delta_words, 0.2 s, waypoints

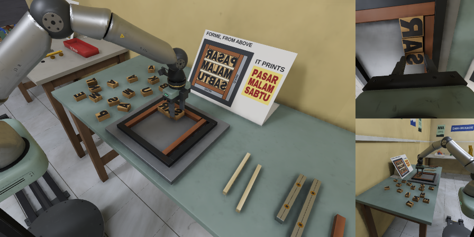R -7 532 662, 0 100 0, 67 0 74, 49. Base. Camera 587, -1 66 75, 100 1 0

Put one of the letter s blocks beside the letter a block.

R left 1 down 5 away 1 tipaway 0 close 11 B500500500
